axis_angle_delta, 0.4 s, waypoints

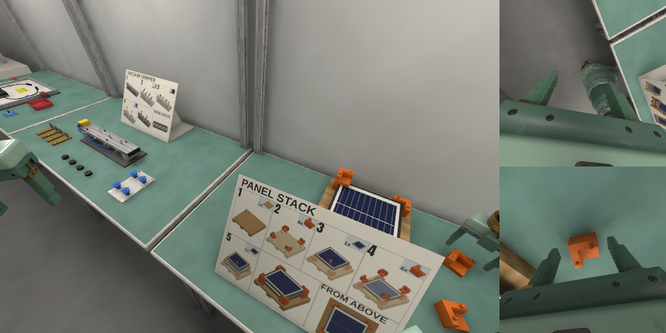R 214 -688 54, -1 -1 -100, -95 -31 1, 76. L 456 315 316, 0 0 -100, -1 -100 0, 77. Base. Camera 119 -22 615, 72 -20 -66, -26 -96 0

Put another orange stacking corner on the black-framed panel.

right position: -0.2 0.5 -3.5; rotation: 0.05 0.10 -0.99 0.5
left position: 0.0 0.0 0.0
